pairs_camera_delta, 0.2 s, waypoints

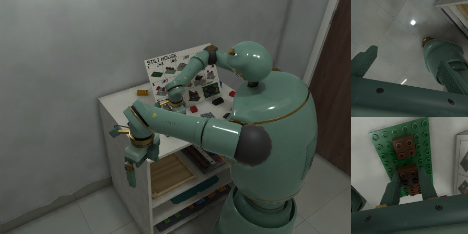R 4 16 1415, 3 66 75, -50 -64 58, 31. L -95 162 885, -2 79 61, 50 -52 69, 110. Base. Camera 926, 2 -79 -61

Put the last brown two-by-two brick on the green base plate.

R: position x=+0 y=+8 z=+9 rotation rx=+0.0 ry=-0.1 rz=+0.1 grip=-30 | L: position x=+0 y=+0 z=+0 | base forward=+0 left=+0 turn_left=+0.0
